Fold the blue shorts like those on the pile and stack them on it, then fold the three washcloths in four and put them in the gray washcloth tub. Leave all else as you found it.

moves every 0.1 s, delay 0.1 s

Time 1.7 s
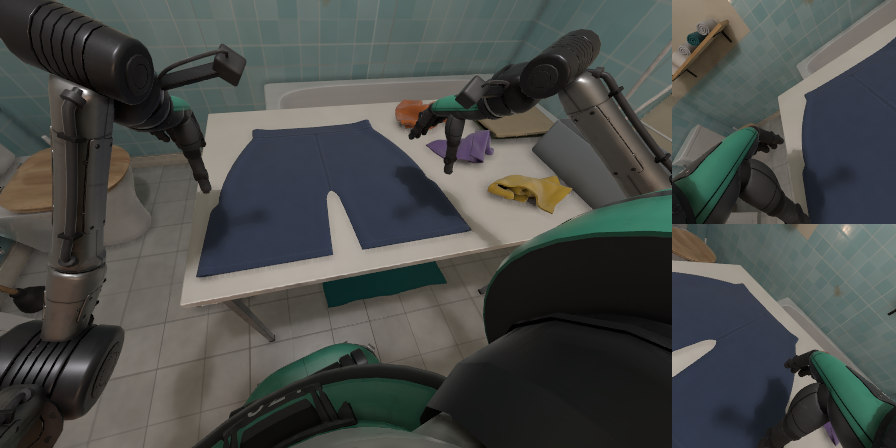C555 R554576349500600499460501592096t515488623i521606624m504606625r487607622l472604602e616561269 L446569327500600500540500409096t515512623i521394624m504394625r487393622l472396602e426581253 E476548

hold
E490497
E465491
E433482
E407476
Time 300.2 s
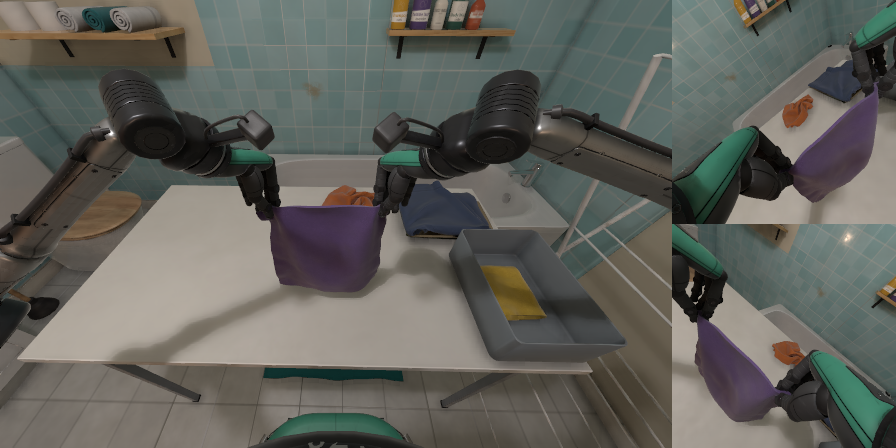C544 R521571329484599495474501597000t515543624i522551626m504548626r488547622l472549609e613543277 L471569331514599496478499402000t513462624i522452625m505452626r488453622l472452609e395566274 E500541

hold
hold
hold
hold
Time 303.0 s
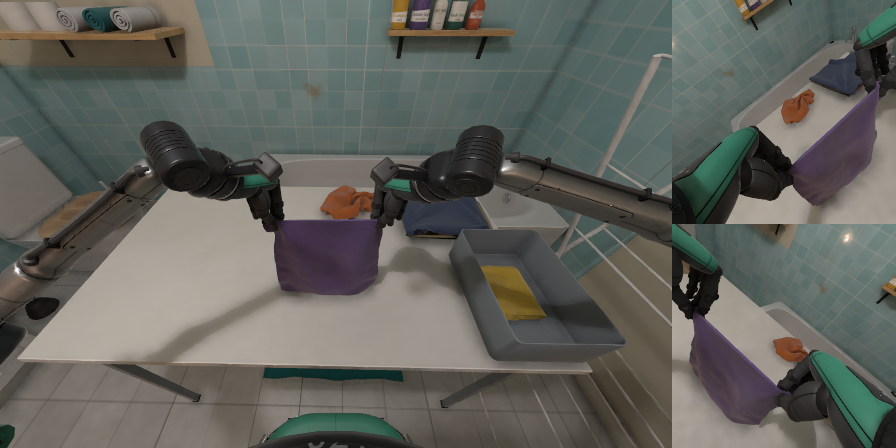C544 R522585335483598496474500597000t515543624i522551626m504547626r488547622l472549609e613548276 L470582336514599497479500402000t513462624i522452625m505452626r488453622l472452609e394570270 E500541

R501510515 L499511514
R500511514 L500511513
R500511513 L500511513
R500511513 L500512513e503500503
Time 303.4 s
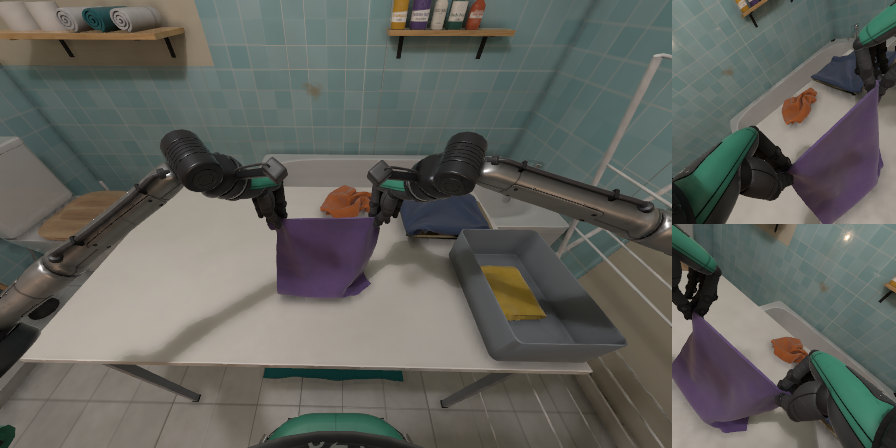C544 R522590342483598496474500597000t515543624i522551626m504547626r488547622l472549609e611550278 L469587342513599497479500402000t513462624i522452625m505452626r488453622l472452609e396572271 E500541

R500511513500500500500 L500512513
R500511513 L500511513
R500511513 L500511513
R500511513 L500511513
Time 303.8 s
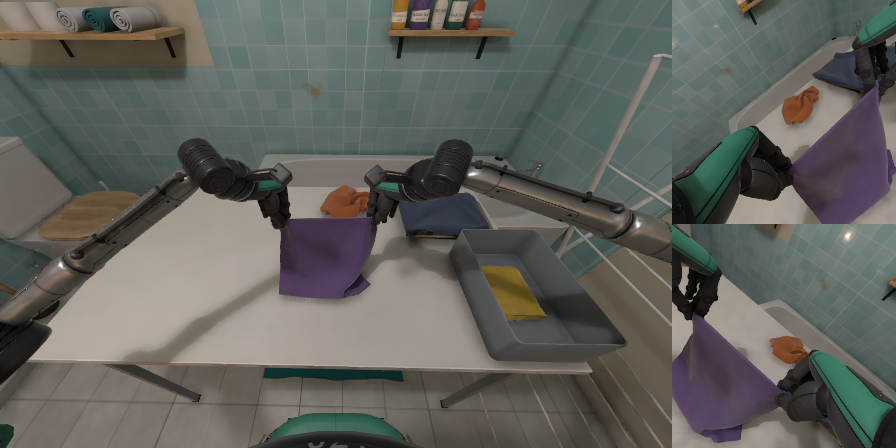C544 R522596348483598495474500597000t515543624i522551626m504547626r488547622l472549609e608552280 L469593349513599497479500402000t513462624i522452625m505452626r488453622l472452609e398573272 E500541

R500512512e495501505 L500511512
R500511512 L500511512
R500511513 L500511512
R500512513 L500511513
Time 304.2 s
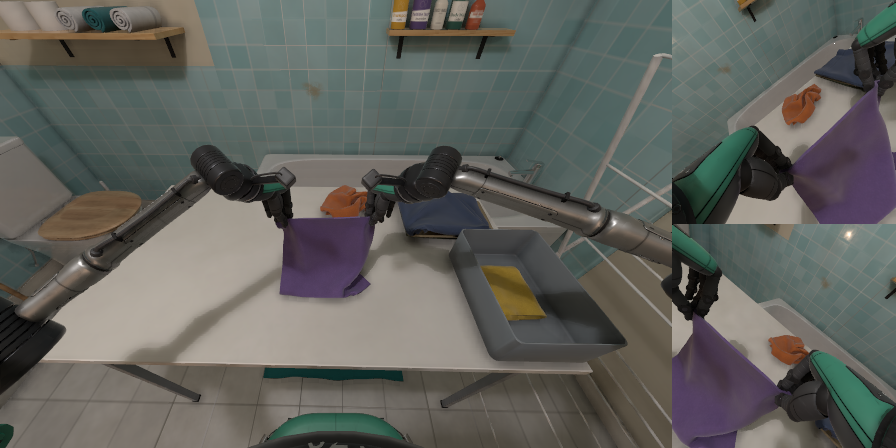C544 R522600353483598495474500597000t515543624i522551626m504547626r488547622l472549609e606553282 L469597354514599497479500402000t513462624i522452625m505452626r488453622l472452609e400574273 E500541

R500512512 L500512513
R500511512 L500512512
R500511512 L500512512
R500512512 L500512512
